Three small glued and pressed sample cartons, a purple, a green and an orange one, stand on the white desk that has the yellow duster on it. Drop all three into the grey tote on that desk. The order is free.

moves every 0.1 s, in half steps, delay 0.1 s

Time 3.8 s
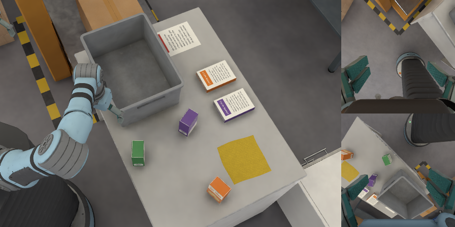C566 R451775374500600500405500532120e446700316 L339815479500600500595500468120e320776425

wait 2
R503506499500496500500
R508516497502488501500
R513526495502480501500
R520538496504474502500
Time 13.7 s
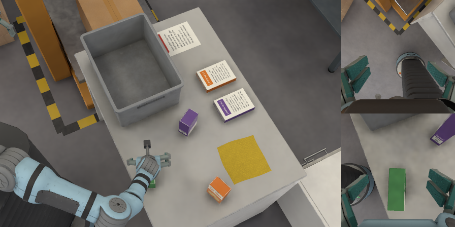C566 R485860365497591542600499508120e465772298 L339816479500600500595500468120e321776425

hold
R498500499
hold
hold
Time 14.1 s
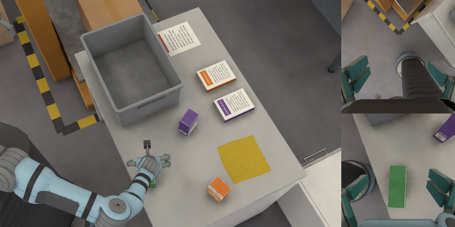C566 R485860365496591541600500509120e465773298 L339816479500600500595500468120e320776425

R500508496504502500477
R502520492509504500465
R501536487515506500500
R500546485522508501500
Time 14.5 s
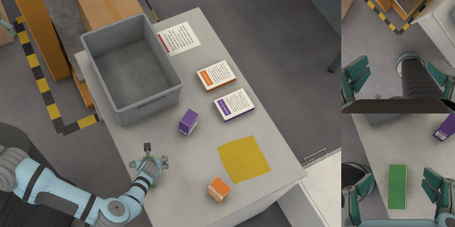C566 R485863364497589545600500507096e464775296 L339816479500600500595500468120e320776425

R501548483522506501500
R502542486518504499500
R501534489513502500500
R499526493512500499500
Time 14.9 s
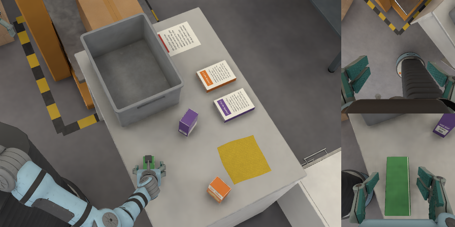C566 R485873361497581558600501504085e455789292 L339815479500600500595500468120e320776425

R500518496507500499500
R502512496504500500500
hold
hold
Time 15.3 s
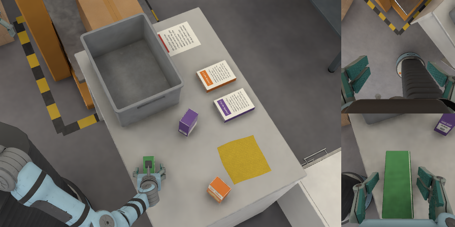C566 R485876360497579562600501504085e453793292 L339816479500600500595500468120e320776425

hold
R498500499500502500460
R498500499500502500460
R500500500500500500460
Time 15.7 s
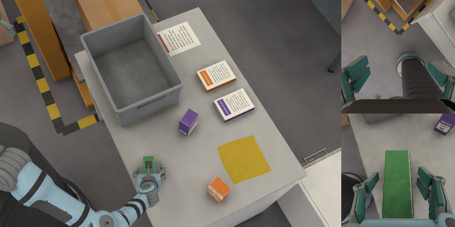C566 R485876360498579562600500503082e453793292 L339816479500600500595500468120e320776425

R500498500500500500465
R500498500500500500500
hold
R500498500
R502488505500500500496
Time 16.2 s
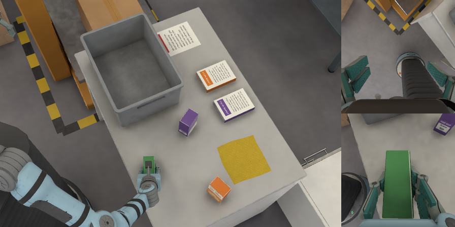C566 R485876360498579562600500504044e453793292 L339816479500600500595500468120e320776425

R507472510
R514452522500498500500
R520438533
R524428544500496500500
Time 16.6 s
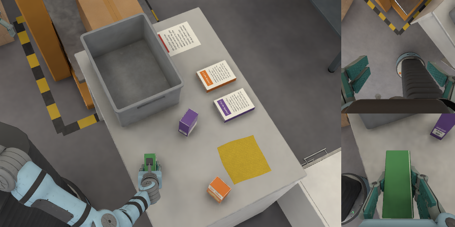C566 R487871362498579561600500504044e456788292 L339816479500600500595500468120e320776425

R524428549
R520440542
R513458533502498501500
R508476517
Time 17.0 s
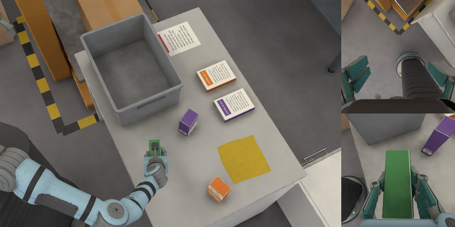C566 R492856372497579561600500506044e463776297 L339816479500600500595500468120e321776425

hold
hold
R500500500
hold
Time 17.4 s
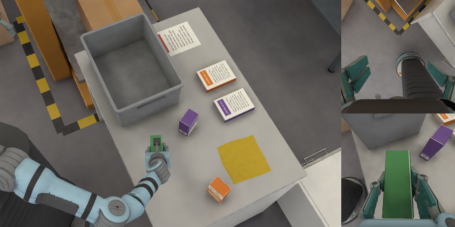C566 R493854373496579561600500506044e464776298 L339816479500600500595500468120e321776425

hold
R505484513
R510464527500498500500
R516442547
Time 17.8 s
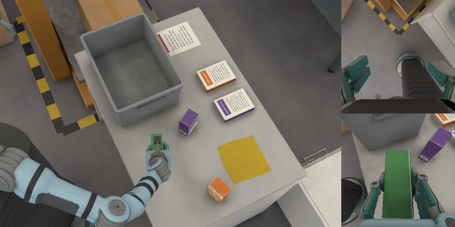C566 R493852375496579561600501506044e464776298 L339816479500600500595500468120e320776425

R518430561500496500500
R517424572501496498500
R515424577501496498500
R510426584501496498500
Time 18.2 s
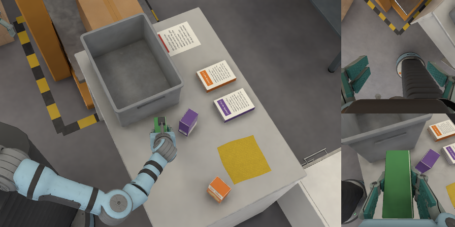C566 R497837388494580560600500509044e465777304 L339816479500600500595500468120e321776425

R506434587503494499500
R498438594503494499500
R490446597501494498500
R479456598499494497500
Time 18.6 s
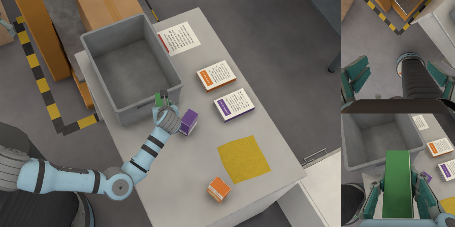C566 R497823405491580559599501514044e464788324 L339815479500600500595500468120e321776425

R468466602499494497500
R455482601499494497500
R446498596499492497500
R439516589499492497500
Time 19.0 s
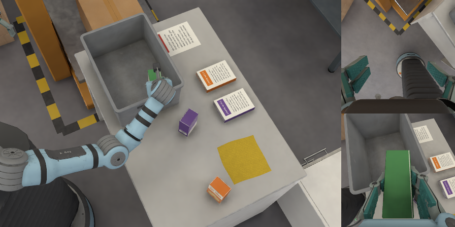C566 R490817426489581557598501519044e459789348 L339816479500600500595500468120e320776425

R434530580501494498500
R430544571500494500500
R428556564500494500500
R429566553498494499500
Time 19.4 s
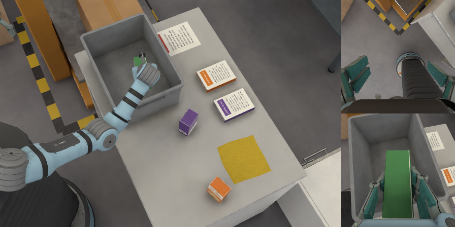C566 R476824443486582555597501524044e450790363 L339816479500600500595500468120e321776425

R430572547
R431578539501496498500
R434586533501496498500
R445584523500496500500
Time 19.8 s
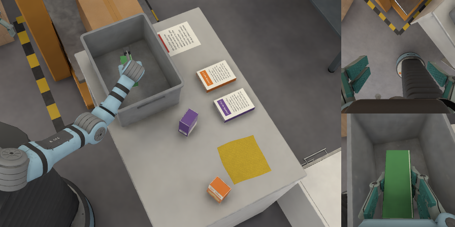C566 R461841453484583554596500528044e438796371 L339816479500600500595500468120e321776425

R457578516
R474560508
R488544501501500498500
R495526497
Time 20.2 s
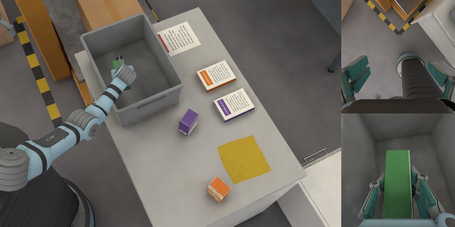C566 R454854456484583553596500529044e433796374 L339816479500600500595500468120e321776425

hold
hold
hold
R500504500 L498504499
R500518500e500518500 L498516499e500518500
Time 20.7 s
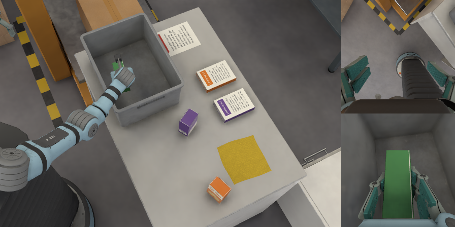C566 R454855455484583554596500529044e433797374 L339816479500600500595500468120e320776425

R500534500e500538500 L500534500e500536500
R500550500e500548500 L500550500e500548500
R502554501e500542504 L502554501e501550498
R500550500e499542502 L500550500e500548500
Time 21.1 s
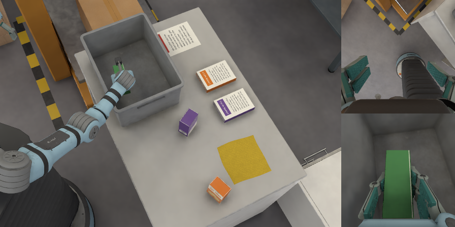C566 R454864455484583554596500529044e433805374 L339824479500600500595500468120e320785425

R500542500e500542500 L500542500e500544500
R500534500e499544497 L498534499e500538500
R500522500e500542496 L499522497e501532503
L500508500
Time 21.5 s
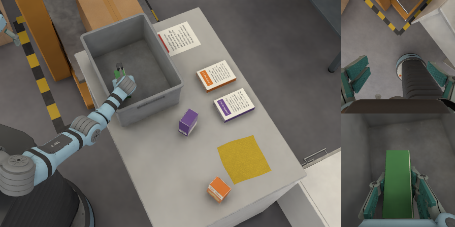C566 R454872455484583554596500529044e433812374 L339832479500600500595500468120e320792425

hold
hold
hold
hold
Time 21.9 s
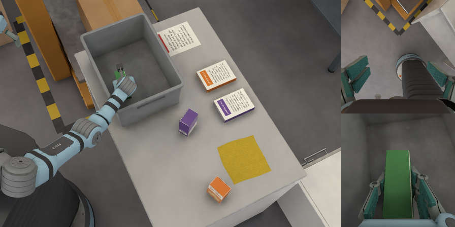C566 R454873455484583554596500529044e433814374 L339833479500600500595500468120e320794425

R498502499500500500525
hold
hold
hold
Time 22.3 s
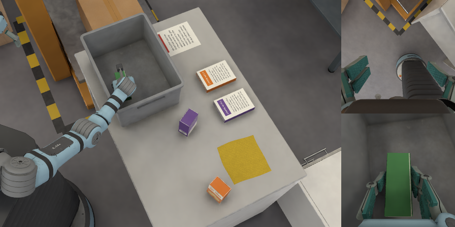C566 R454873455484583554596500529061e433815374 L339833479500600500595500468120e320794425

hold
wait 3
R502482496
R506462496
R516440494500502500500
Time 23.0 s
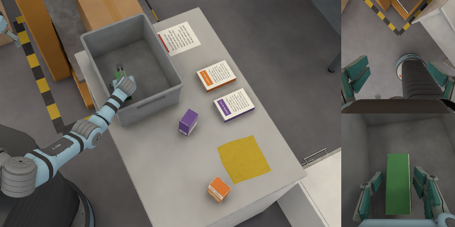C566 R455869455484583554596500529069e434816372 L339833479500600500595500468120e320794425

R527422495
R541412493502504501500
R555408495504506502500
R567410494504508502500
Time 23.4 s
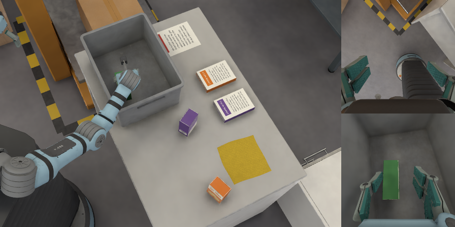C566 R461854454486582555597499526069e437814371 L339833479500600500595500468120e320794425

R574416493503510504517
R581422487504512502500
R585426484504516500534
R590432478504520500500
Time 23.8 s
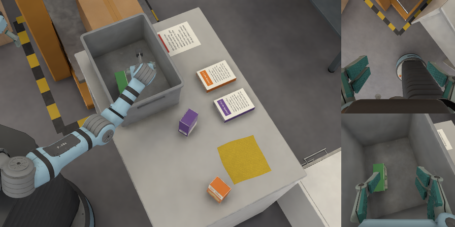C566 R477837452489581558598500519088e446802372 L339833479500600500595500468120e320794425

R592442472504522500524
R595452462505524498500
R593460453505528498500
R590476440505534498500
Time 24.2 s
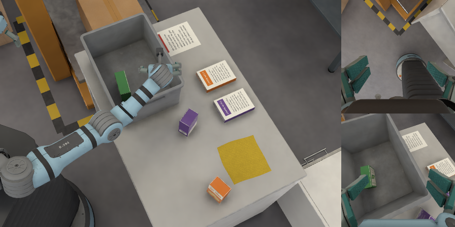C566 R497826445498578562600501503120e453789370 L339833479500600500595500468120e320794425

R586488430505538498500
R573508419505538498500
R559522411504538497500
R544540406504538497500
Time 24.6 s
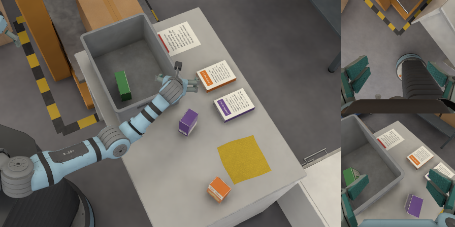C566 R515825427518576563596500472120e461798353 L339833479500600500595500468120e320794425

R530552406503536499500
R517564411503532499500
R507572419502530501500
R500570438500522500500
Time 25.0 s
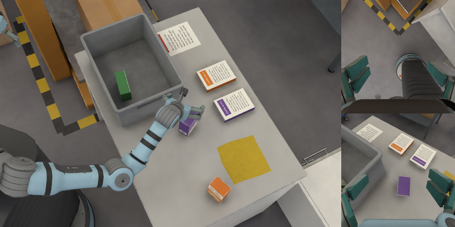C566 R520835411533574558587499451120e463806335 L339833479500600500595500468120e320794425

R499564460499514502500
R500554480499508502500
R503536495 L500500500
R502518501
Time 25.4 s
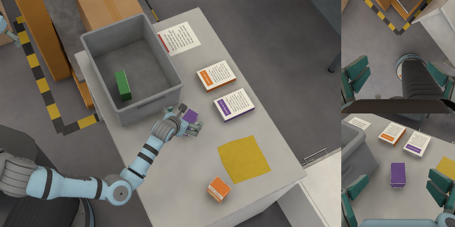C566 R520848404538574555582500443120e461811325 L339833479500600500595500468120e320794425

R500506500
hold
R498500499500502500500
R498500499
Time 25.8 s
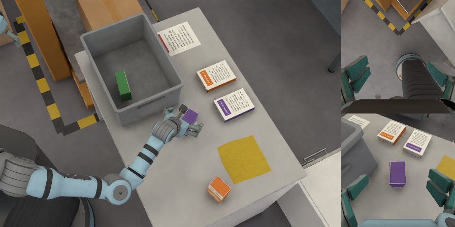C566 R520849404538574555582500443120e461811325 L339833479500600500595500468120e320794425

hold
R500502500500500500475
R504514506500498500500
R507528514500498500465
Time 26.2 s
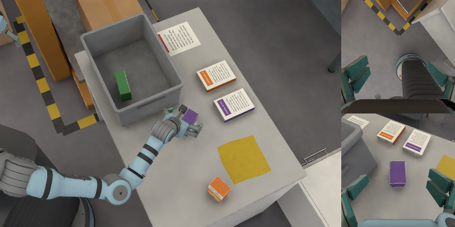C566 R520849404539574555582500442117e461812325 L339833479500600500595500468120e320794425

R512544521
R515558525
R516558523
R511546518
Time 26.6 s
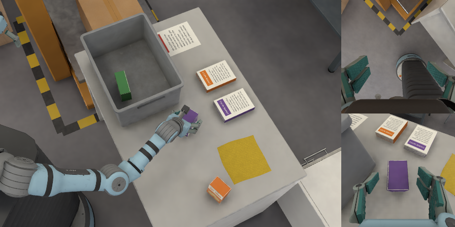C566 R523860408537575555583501444085e458814333 L339833479500600500595500468120e320794425

R508530512499500497500
R504518506
R503508504
hold
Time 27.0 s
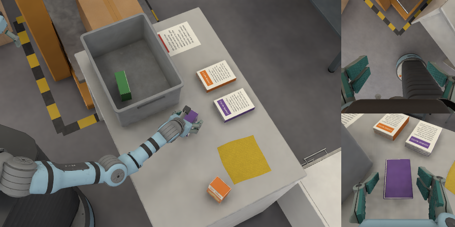C566 R524866410537575555583500444085e456815341 L339833479500600500595500468120e320794425

hold
R501500498500500500460
R499500497500500500460
R500498500500500500460
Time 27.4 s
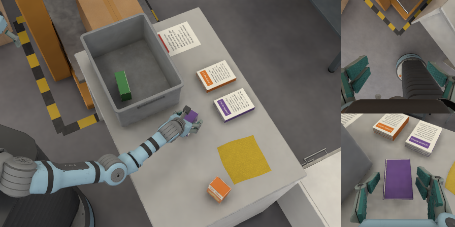C566 R525866411538574555583500444074e456814342 L339833479500600500595500468120e320794425

hold
hold
hold
R498496499
R499478497500500500496
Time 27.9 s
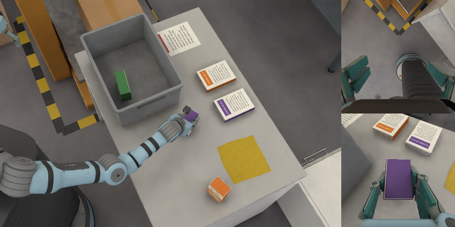C566 R525866411538574555583500444044e456814342 L339833479500600500595500468120e320794425

R501456498
R502428501
R503410504
R503418504
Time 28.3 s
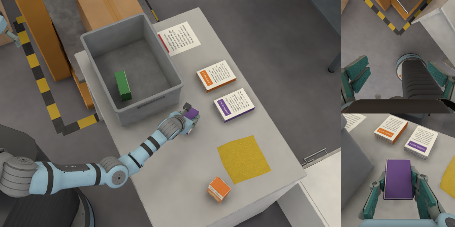C566 R525857411538574555582500443044e458813339 L339833479500600500595500468120e320794425

R504438502
R504464502502498501500
hold
hold
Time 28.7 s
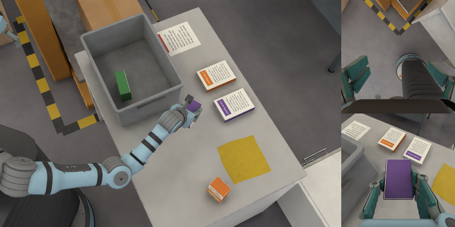C566 R525844411537575555583500444044e461809338 L339833479500600500595500468120e320794425

hold
R501478503500498500500
R502454505
R504426511498496499500
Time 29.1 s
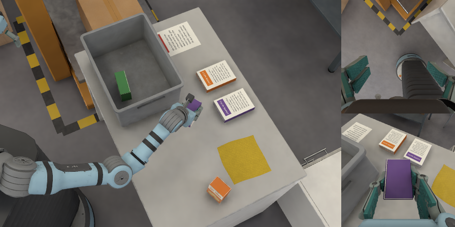C566 R526840412536575556583500445044e462807339 L339833479500600500595500468120e320794425

R502404519500492500500
R496396531500488500500
R487400542500486500500
R469416558501484498500
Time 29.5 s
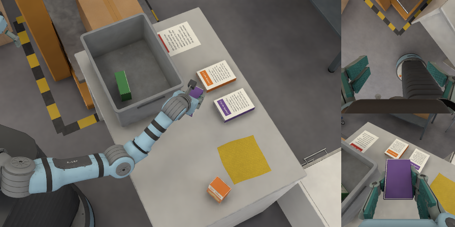C566 R526822416533575558587500450044e463800344 L339833479500600500595500468120e320794425

R451432572501484498500
R435456578500484500500
R425474580502484501500
R422496574503486499500
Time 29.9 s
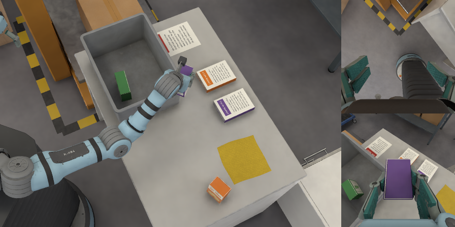C566 R515810431526575561592500460044e460793358 L339833479500600500595500468120e320794425

R419512570502486501500
R419528566502488501500
R420542562502488501500
R422556559500490500500
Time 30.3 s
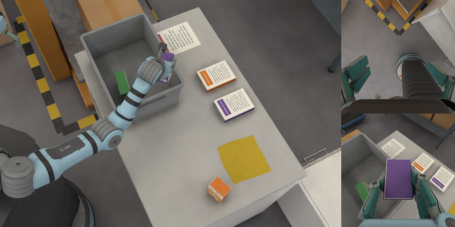C566 R496815447521574564595499470044e451799368 L339833479500600500595500468120e321794425

R430568551499492502500
R438580544502494501500
R446588535502494501500
R459594527
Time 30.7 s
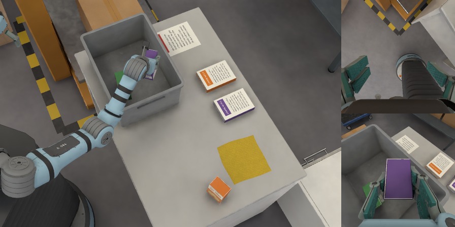C566 R482831457517574565597500474044e442808371 L339833479500600500595500468120e320794425

R467598520500498500500
R477590511
R486582507501498498500
R492572503
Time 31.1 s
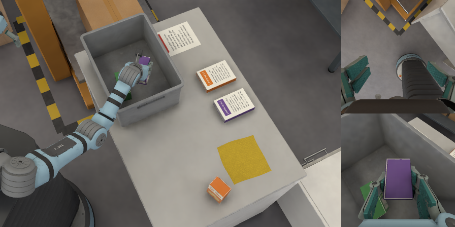C566 R477848460516575565597500476044e438813372 L339833479500600500595500468120e320794425

R496558500
R498544499
R499536497
R502528496
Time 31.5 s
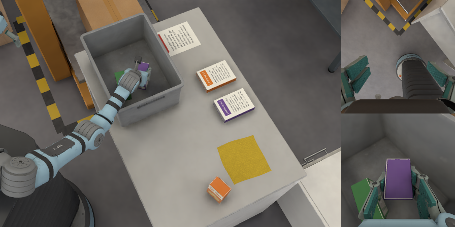C566 R476860461516574565597500477044e435814372 L339833479500600500595500468120e320794425

R501522498500500500525
R501514498
hold
hold
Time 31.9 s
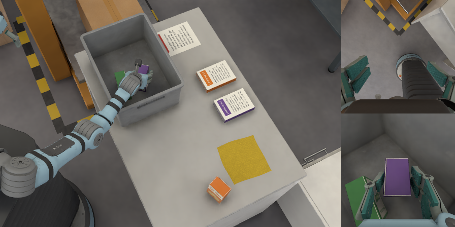C566 R476864461516574565597500477069e435814372 L339833479500600500595500468120e320794425

hold
hold
R499480497
R498458495
R501434489
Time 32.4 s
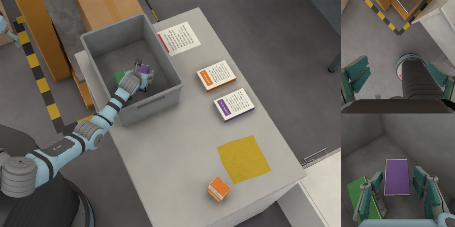C566 R476861460516574565597500476069e435815372 L339833479500600500595500468120e320794425

R502416486499502502500
R507402481
R510398478500502500517
R520396472500504500500
